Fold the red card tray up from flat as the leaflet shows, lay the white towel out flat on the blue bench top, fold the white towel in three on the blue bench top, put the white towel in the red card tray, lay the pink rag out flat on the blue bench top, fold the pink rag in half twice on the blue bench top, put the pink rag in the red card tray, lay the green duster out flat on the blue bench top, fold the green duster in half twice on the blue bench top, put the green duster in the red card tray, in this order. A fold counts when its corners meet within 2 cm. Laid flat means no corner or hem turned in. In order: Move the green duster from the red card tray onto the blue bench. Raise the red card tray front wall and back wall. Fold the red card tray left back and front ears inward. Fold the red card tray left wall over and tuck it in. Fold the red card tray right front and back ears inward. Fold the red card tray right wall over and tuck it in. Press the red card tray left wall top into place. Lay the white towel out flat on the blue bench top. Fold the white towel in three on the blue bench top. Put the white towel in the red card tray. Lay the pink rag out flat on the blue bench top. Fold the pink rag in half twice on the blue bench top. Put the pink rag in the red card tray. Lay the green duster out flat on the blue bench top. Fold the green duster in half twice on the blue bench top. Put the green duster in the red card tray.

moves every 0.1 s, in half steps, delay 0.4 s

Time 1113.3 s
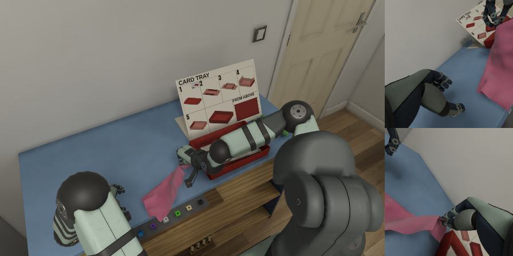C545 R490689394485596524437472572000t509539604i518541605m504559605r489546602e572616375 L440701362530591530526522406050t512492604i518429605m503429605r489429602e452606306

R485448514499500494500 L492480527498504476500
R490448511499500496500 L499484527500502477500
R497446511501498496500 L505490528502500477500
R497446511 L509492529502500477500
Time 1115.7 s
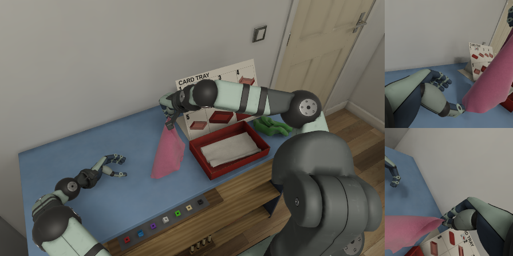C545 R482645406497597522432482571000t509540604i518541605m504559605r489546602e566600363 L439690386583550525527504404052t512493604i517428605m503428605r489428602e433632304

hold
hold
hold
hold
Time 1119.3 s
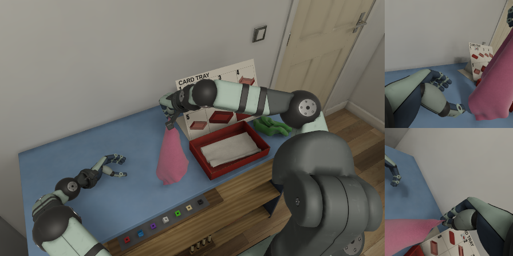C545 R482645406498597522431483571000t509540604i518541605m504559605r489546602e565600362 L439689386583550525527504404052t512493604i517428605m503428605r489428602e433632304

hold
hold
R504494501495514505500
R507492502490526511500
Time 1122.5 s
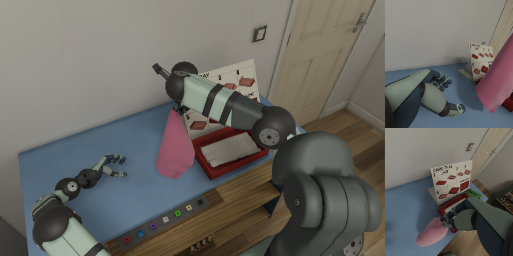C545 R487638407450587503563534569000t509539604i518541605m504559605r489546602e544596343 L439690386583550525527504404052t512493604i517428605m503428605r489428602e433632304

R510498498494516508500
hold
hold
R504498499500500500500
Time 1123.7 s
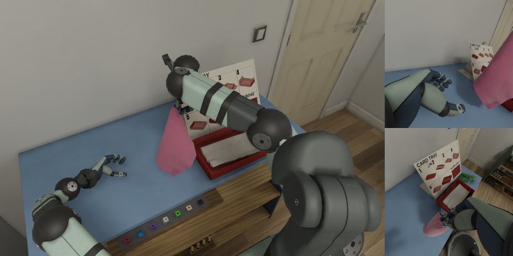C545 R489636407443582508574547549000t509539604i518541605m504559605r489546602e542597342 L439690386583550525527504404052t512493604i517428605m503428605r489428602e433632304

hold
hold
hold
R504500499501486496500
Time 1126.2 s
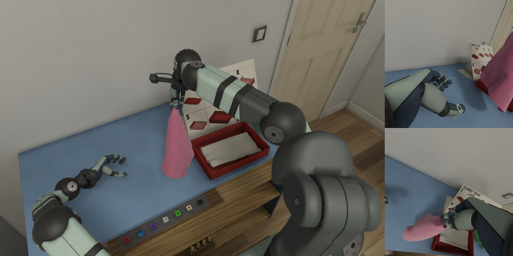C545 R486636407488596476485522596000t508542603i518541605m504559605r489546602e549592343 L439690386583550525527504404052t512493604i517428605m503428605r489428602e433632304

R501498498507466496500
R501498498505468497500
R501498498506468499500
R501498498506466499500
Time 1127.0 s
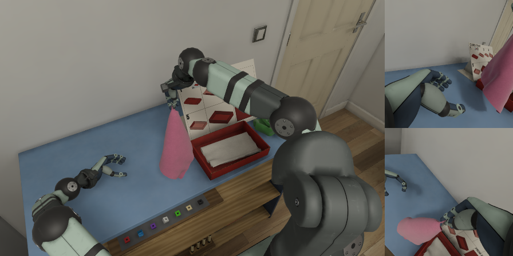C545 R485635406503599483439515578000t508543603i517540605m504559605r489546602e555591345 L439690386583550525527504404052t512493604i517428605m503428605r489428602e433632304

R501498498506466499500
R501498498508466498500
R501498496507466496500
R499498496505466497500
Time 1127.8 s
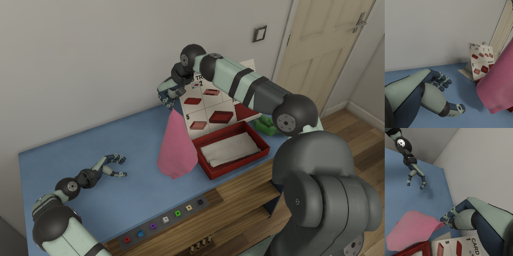C545 R483635406513599498408513538000t508543602i517539605m504559605r489546602e556593349 L439689386583550525527504404052t512493604i517428605m503428605r489428602e433632304

R503500497504480499500
R503498497
R503498497
hold
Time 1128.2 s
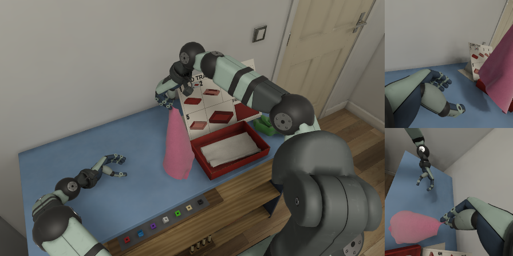C545 R483635406514599507402513514000t508544602i517539604m504559605r489546602e556595352 L439689386583550525527504404052t512493604i517428605m503428605r489428602e433632304

hold
hold
hold
hold
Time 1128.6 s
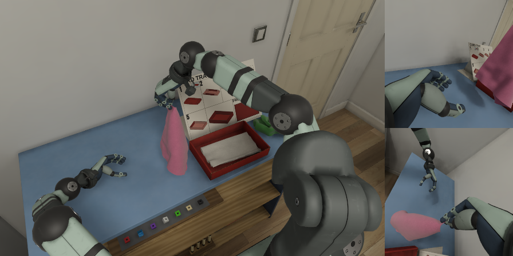C545 R483634406514599507402513512000t508544602i517539604m504559605r489546602e556595352 L439689386583550525527504404052t512493604i517428605m503428605r489428602e433632304

hold
hold
hold
hold
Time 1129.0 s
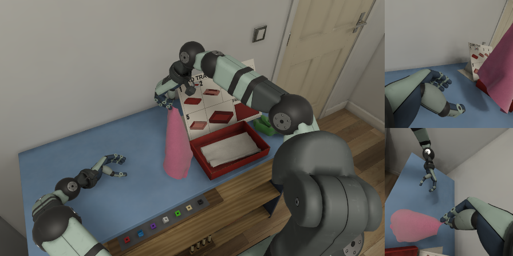C545 R483634406514599507402513512000t508544602i517539604m504559605r489546602e556595352 L439689386583550525527504404052t512493604i517428605m503428605r489428602e433632304

hold
hold
hold
hold
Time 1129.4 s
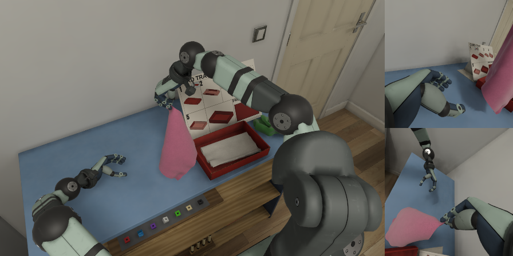C545 R483634406514599507402513512000t508544602i517539604m504559605r489546602e556595352 L439690386583550525527504404052t512493604i517428605m503428605r489428602e433632304

hold
hold
hold
hold
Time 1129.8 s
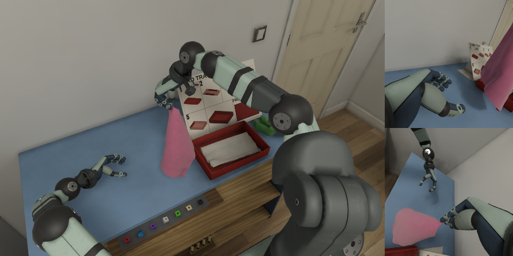C545 R483634406514599507402513512000t508544602i517539604m504559605r489546602e556595352 L439690386583550525527504404052t512493604i517428605m503428605r489428602e433632304

hold
hold
hold
hold
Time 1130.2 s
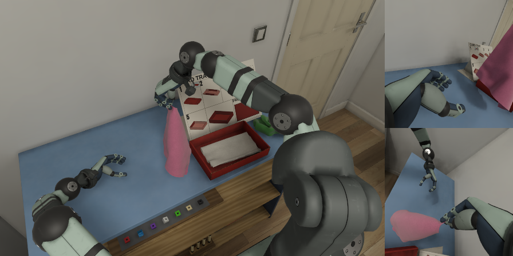C545 R483634406514599507402513512000t508544602i517539604m504559605r489546602e556595352 L439689386583550525527504404052t512493604i517428605m503428605r489428602e433632304

hold
hold
hold
hold
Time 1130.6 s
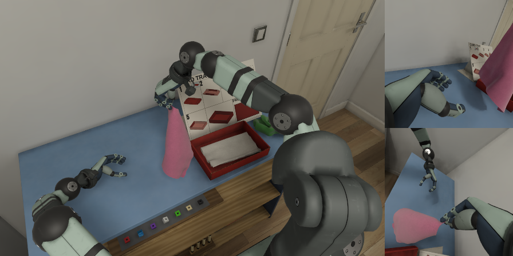C545 R483634406514599507402513512000t508544602i517539604m504559605r489546602e556595352 L439690386583550525527504404052t512493604i517428605m503428605r489428602e433632304

hold
hold
hold
hold
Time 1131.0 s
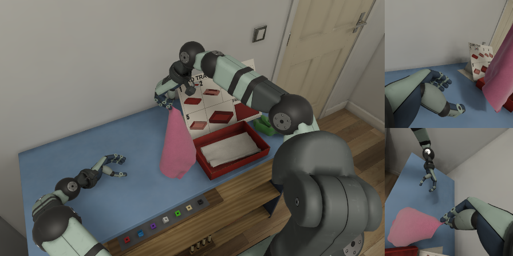C545 R483634406514599507402513512000t508544602i517539604m504559605r489546602e556595352 L439690386583550525527504404052t512493604i517428605m503428605r489428602e433632304

hold
hold
hold
hold
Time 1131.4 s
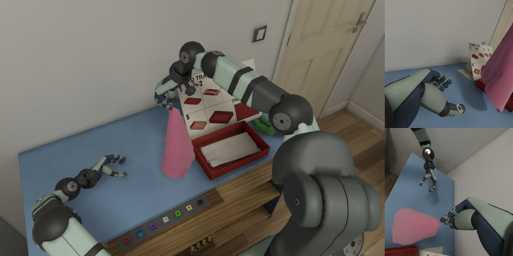C545 R483634406514599507402513512000t508544602i517539604m504559605r489546602e556595352 L439690386583550525527504404052t512493604i517428605m503428605r489428602e433632304

hold
hold
hold
hold
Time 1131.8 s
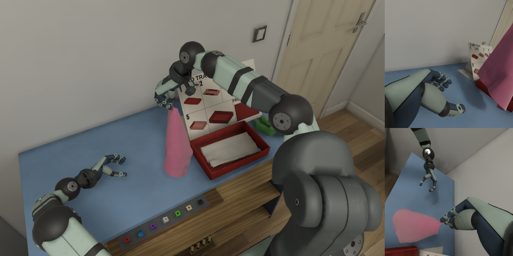C545 R483634406514599507402513512000t508544602i517539604m504559605r489546602e556595352 L439689386583550525527504404052t512493604i517428605m503428605r489428602e433632304

hold
hold
hold
hold
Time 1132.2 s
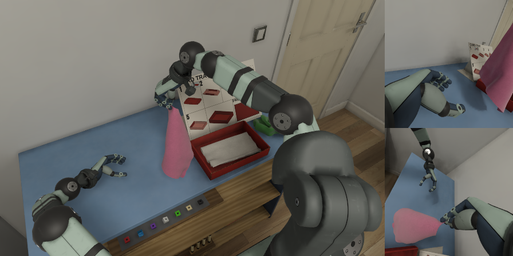C545 R483634406514599507402513512000t508544602i517539604m504559605r489546602e556595352 L439690386583550525527504404052t512493604i517428605m503428605r489428602e433632304

hold
hold
hold
hold
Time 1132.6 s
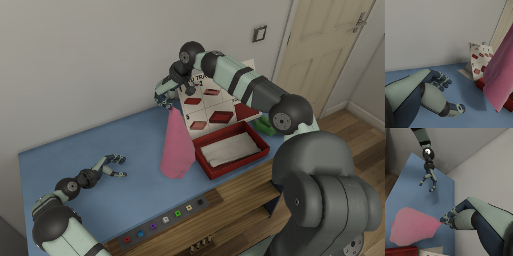C545 R483634406514599507402513512000t508544602i517539604m504559605r489546602e556595352 L439689386583550525527504404052t512493604i517428605m503428605r489428602e433632304

hold
hold
hold
hold
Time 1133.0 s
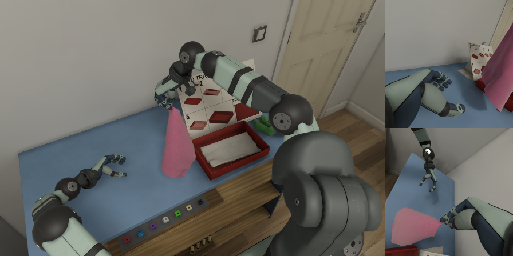C545 R483634406514599507402513512000t508544602i517539604m504559605r489546602e556595352 L439689386583550525527504404052t512493604i517428605m503428605r489428602e433632304

hold
hold
hold
hold
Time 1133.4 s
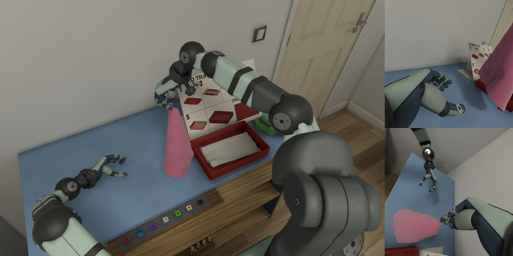C545 R483634406514599507402513512000t508544602i517539604m504559605r489546602e556595352 L439689386583550525527504404052t512493604i517428605m503428605r489428602e433632304

hold
hold
hold
hold
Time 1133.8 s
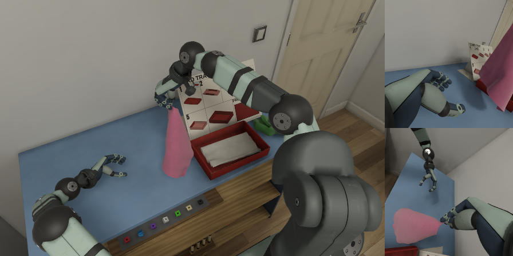C545 R483634406514599507402513512000t508544602i517539604m504559605r489546602e556595352 L439689386583550525527504404052t512493604i517428605m503428605r489428602e433632304

hold
hold
hold
hold
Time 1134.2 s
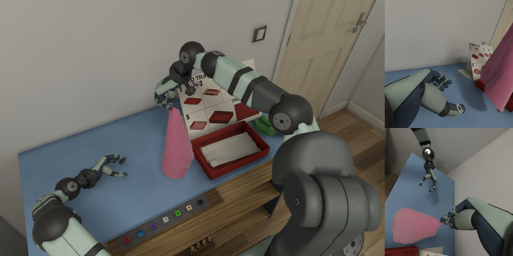C545 R483634406514599507402513512000t508544602i517539604m504559605r489546602e556595352 L439690386583550525527504404052t512493604i517428605m503428605r489428602e433632304

hold
hold
R506498490502486500500 L506496499500502500500
R508500483503472497500 L508494498500504500500
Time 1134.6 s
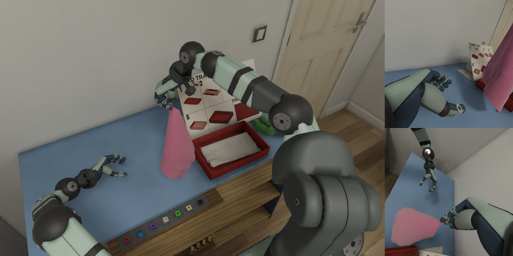C545 R483634406514599507402513512000t508544602i517539604m504559605r489546602e556595352 L439689386583550525527504404052t512493604i517428605m503428605r489428602e433632304

R510500481503468497500 L509494496500506498500
R510500481504468499500 L509494496500506498500
R508500482504468499500 L507494496500506498500
R506498484504468499500 L508492498502506500500
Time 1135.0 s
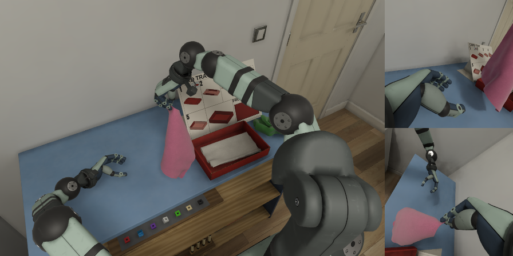C545 R483634404514598510401514502000t508544602i517539604m504559605r489546602e556595352 L439689386583549524526504403052t512493604i517428605m503428605r489428602e433632304

R508498483504468499500 L508492498502506500500
R510500483506468499500 L508494498
R510498483506468499500 L505494497500504498500
R510498483504468499500 L507492496500506498500m500501500
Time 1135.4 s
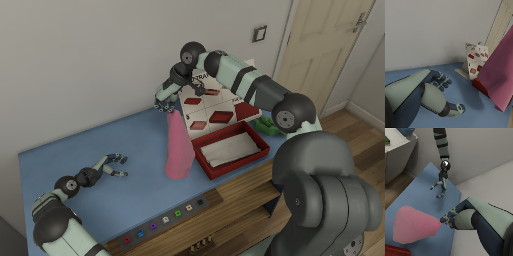C545 R484634401512598516404516479000t508545602i517538604m504559605r489546602e558595354 L440688386585548520521504402052t512493604i517428605m503428605r489428602e433634304

R510500483503468497500 L507492496502506500500
R508500483503468497500 L508492498502506500500
R508498483504468499500 L508494498500506498500t500499500
R510498483504468499500 L509494496500506498500i500501500r500501500
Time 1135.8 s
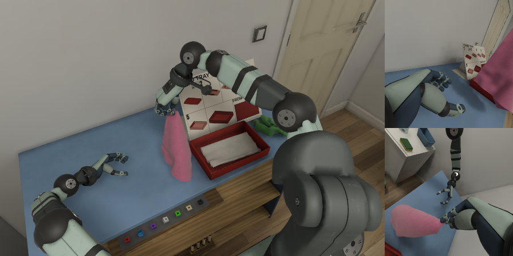C545 R485634398509597523412518456000t508545602i517538604m504559605r489546602e559596355 L441687385586547517518504402052t512493604i517428605m503428605r489428602e432636304

R510500481503468497500 L509492496502506500500
R510500481504468499500 L509490496502506500500
R508500482504468499500 L507492496500504498500
R508500483504470499500 L507494496500504498500e495516495
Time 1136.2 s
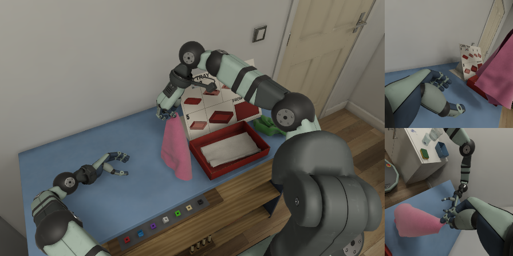C545 R486634395504596527425521437000t508546602i517537604m504559605r489546602e558597356 L442686385588546513513504401051t512493604i517429605m503429605r489428602e432638304

R505500488502482500500e496502501 L508496498
hold
R505498497502498500500
R506498492502488500500e496502499 L507496496500502500500
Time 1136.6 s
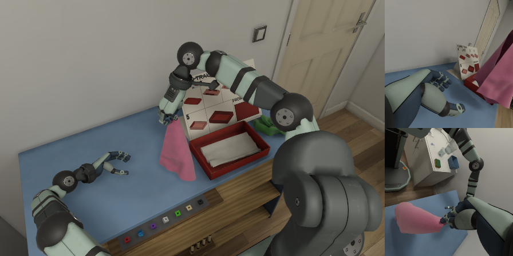C545 R487634391498595530443524422000t508546601i517537604m504559605r489546602e558598357 L443684385589545510509504401051t512492604i517429605m503429605r489429602e431640304

R507498488504476499500 L507494496500506500500
R511498485504470499500 L507492496502506500500e495520495
R510498483503468497500 L507492496501506498500
R510498483505468497500 L509492496m500501500
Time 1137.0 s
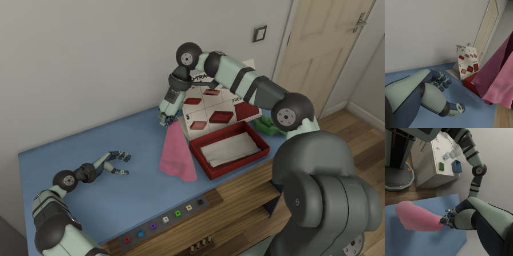C545 R487634390497595531448525418000t508546601i517537603m504559605r489546602e558597356 L443684385589545509508504400051t512492604i517429605m503429605r489429602e431640303

R511500485506468499500 L509494496500504500500
R512500483504468499500 L511492495502506500500
R512500483504468499500 L509492496501506498500r500501500e498522499
R510502483504468499500 L509492496500506498500t500499500i500501500
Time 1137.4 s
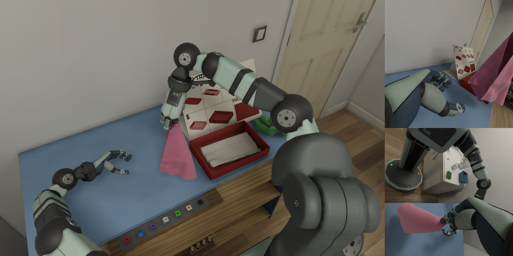C545 R488634387491594533469528409000t508546601i517536603m504559605r489546602e558598356 L444683384590544506504505400050t512492604i517429605m503429605r489429602e430643303

R510502483503468497500 L509492494500506498500
R510502483503468497500 L509494494500506500500
R508500483504470499500 L507492496502506500500
R505500488504480499500
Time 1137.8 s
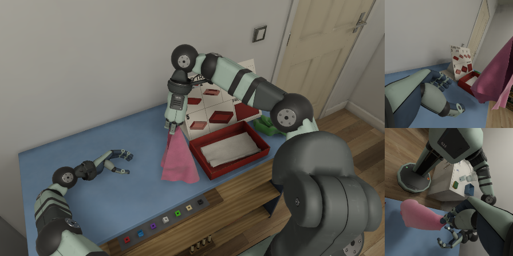C545 R490634384483593533493532405000t508546601i517536603m504559605r489546602e558597355 L445682384590543502500505400050t512492604i517429605m503430605r489429602e430645302

R505498495 L507498496
hold
hold
hold
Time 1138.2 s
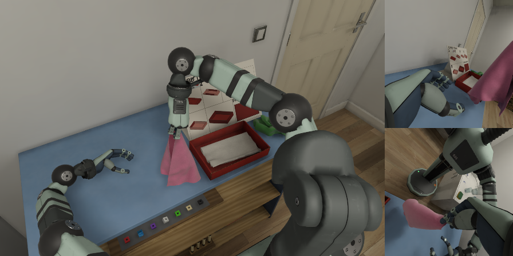C545 R490635381478592531513534407000t508546601i517536603m504559605r489546602e557597355 L446681383591542499496506400049t513492604i517430605m503430605r489430602e430648303

hold
hold
L507496496
hold
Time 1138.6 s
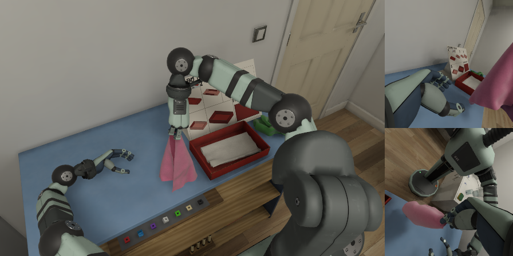C545 R490634381478592531513535407000t508546601i517536603m504559605r489546602e557597355 L446681383591542499496506400049t513492604i517430605m503430605r489430602e430648303

L507498496
hold
hold
hold
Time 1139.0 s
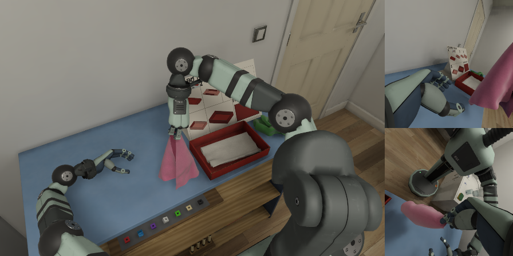C545 R490634381478592531513534407000t508546601i517536603m504559605r489546602e557597355 L446680383591542499496506400049t513492604i517430605m503430605r489430602e430647303

hold
hold
hold
hold
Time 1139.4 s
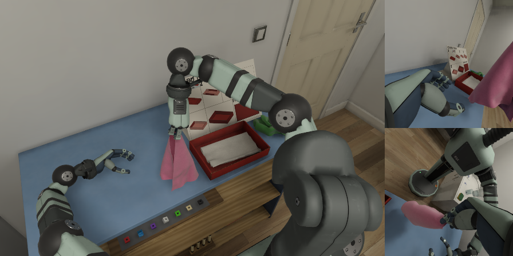C545 R490634381478592531513534407000t508546601i517536603m504559605r489546602e557597355 L446681383591542499496506400049t513492604i517430605m503430605r489430602e430647303

hold
hold
hold
hold
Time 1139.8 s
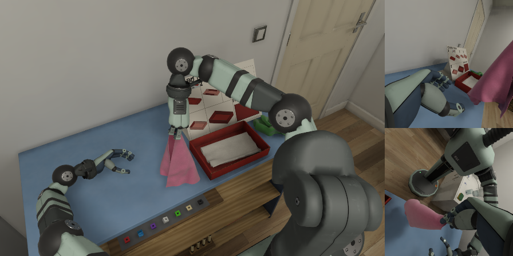C545 R490634381478592531513534407000t508546601i517536603m504559605r489546602e557597355 L446681383591542499496506400049t513492604i517430605m503430605r489430602e430647303

hold
hold
hold
hold
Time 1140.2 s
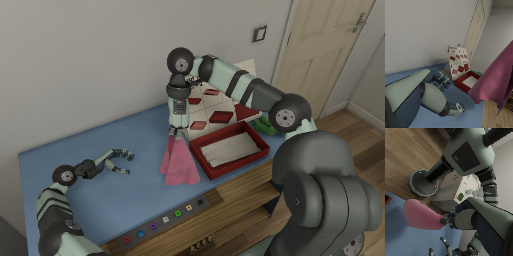C545 R490634381478592531513534407000t508546601i517536603m504559605r489546602e557597355 L446681383591542499496506400049t513492604i517430605m503430605r489430602e430647303

hold
hold
hold
hold
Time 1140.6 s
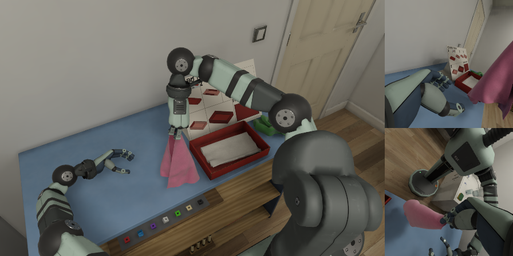C545 R490634381478592531513534407000t508546601i517536603m504559605r489546602e557597355 L446681383591542499496506400049t513492604i517430605m503430605r489430602e430647303

hold
hold
hold
hold
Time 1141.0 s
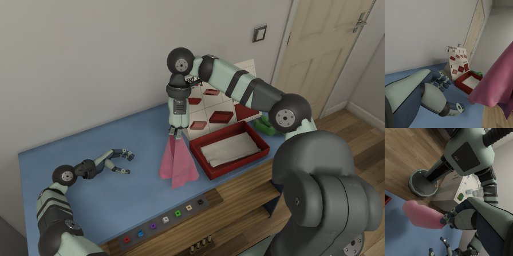C545 R490634381478592531513534407000t508546601i517536603m504559605r489546602e557597355 L446681383591542499496506400049t513492604i517430605m503430605r489430602e430647303

hold
hold
hold
hold
